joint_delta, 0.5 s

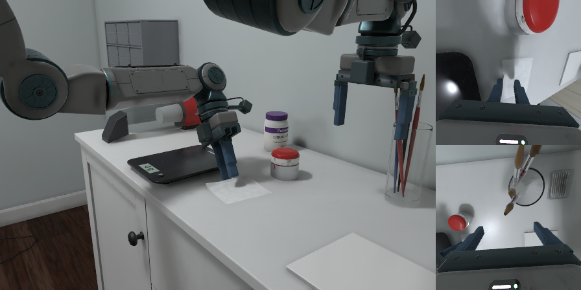R joints 49 -22 41 -14 -92 16, 718 17 154, 0 0 -100, 0 -100 0, 110. L joints 21 10 67 39 -94 -11, 579 239 24, -7 -50 -86, -12 -86 50, 25. Torso joints 907. Camera 137 -348 320, 55 78 -30, 82 -58 -1

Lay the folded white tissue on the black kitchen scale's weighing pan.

R499500502500499499500 L489476563390476529501
